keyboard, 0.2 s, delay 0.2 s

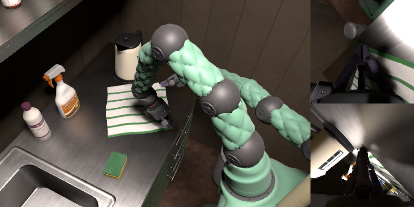R 47 931 901, -76 60 25, 57 80 -19, 2. L 77 930 647, 53 84 -12, -61 27 -75, 4. Camera 1857, 0 77 64, 100 0 0

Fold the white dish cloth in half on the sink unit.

R> d2 r5 x2 L> r4 s1 x3
